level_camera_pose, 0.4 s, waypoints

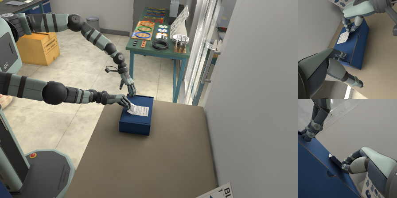R -47 702 803, 74 67 -10, 66 -74 -9, 0, tips 13 34 105, 17 42 105, 4 44 105, -10 39 101. L -74 718 950, -5 100 -7, -72 1 70, 81, tips 12 10 103, 18 -88 104, 4 -89 105, -11 -90 102. Base. Camera 1628, 6 62 78, 100 -9 0
R488675451574567490566426491000t500500500i500500500m500500500r500500500 L482680488495600493428501570081t500500500i500500500m500500500r500500500 B500500500

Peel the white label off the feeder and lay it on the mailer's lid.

R488676451574567490566426491000t501508497i500494497m499498500r500499500 L482680488494600494428501570080t500499500m499500500
